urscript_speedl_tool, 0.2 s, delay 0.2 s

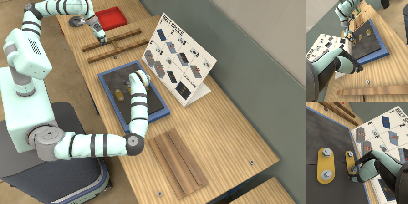R -37 977 741, 1 100 -1, 37 1 93, 19, tips 13 17 104, 13 61 106, 5 37 62. L -276 884 965, -1 100 0, -78 -1 63, 0, tips 11 -47 100, 16 -33 102, 4 -37 103. Base. Camera 1887, 0 83 55, 100 0 0

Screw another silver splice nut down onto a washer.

speedl(in_tool([-0.002, 0.002, -0.002, 0.02, 0.01, -1.99]), a=5) # right
rq_move(195) # right
set_thumb([0.000, 0.000, 0.000]) # right
set_index([0.000, 0.000, 0.000]) # right
set_middle([0.000, 0.000, 0.000]) # right
speedl(in_tool([0.000, 0.000, 0.000, 0.00, 0.00, 0.00]), a=5) # left
rq_move(255) # left
set_thumb([0.000, 0.000, 0.000]) # left
set_index([0.000, 0.000, 0.000]) # left
set_middle([0.000, 0.000, 0.000]) # left
set_base([0.000, 0.000, 0.00])
